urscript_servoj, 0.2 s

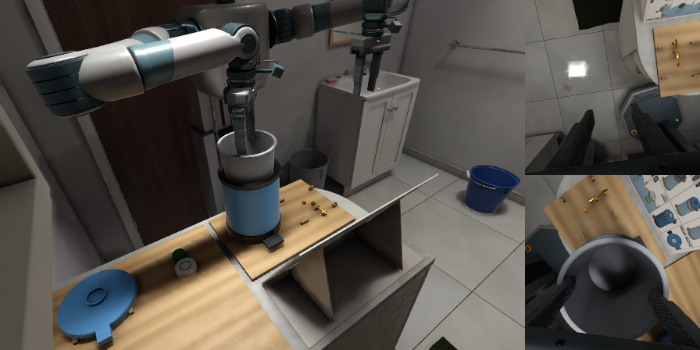R joints 91 53 -84 137 -84 95 42, 425 -238 298, 0 -1 -100, 66 -75 1, 118. L joints 104 52 -91 128 -78 92 -113, 472 238 348, 1 -1 -100, -16 -99 1, 60. Torso joints 803. Base. Camera 968 -635 655, -64 53 -56, 66 75 -5
servoj([1.5953, 0.9323, -1.4579, 2.3863, -1.4652, 1.6624, 0.7412]) # right
rq_move(20) # right
servoj([1.8158, 0.9116, -1.5957, 2.2281, -1.3569, 1.6028, -1.9784]) # left
rq_move(136) # left
set_torso([0.803])
set_base([0.000, 0.000, 0.0000])

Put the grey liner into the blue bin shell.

servoj([1.5676, 0.9372, -1.4905, 2.3927, -1.5162, 1.6361, 0.7387]) # right
rq_move(0) # right
servoj([1.8184, 0.9118, -1.5945, 2.2278, -1.3537, 1.6049, -1.9786]) # left
set_torso([0.801])
set_base([0.000, 0.000, 0.0002])
